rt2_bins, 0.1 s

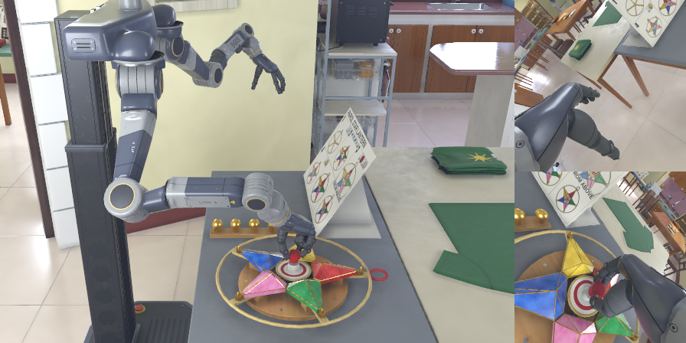R 463 -371 877, 1 1 -100, 87 48 1, 25, tips 15 26 124, 24 65 125, 5 66 125, -10 43 56, -22 42 51. L 420 631 999, -1 0 -100, -90 43 0, 96, tips 15 12 123, 21 -106 124, 4 -106 125, -13 -107 122, -28 -104 102. Base. Camera 352 -1539 1650, 1 90 -43, 100 -1 1

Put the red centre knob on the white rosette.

0 128 128 128 128 127 87 229 127 127 129 128 128 128 128 128 128 128 128 128 128 128 128 128 128 128 128 128 128 0 128 128 128 128 128 128 128 128 128 128 128 128 128 128 128 128 128 128
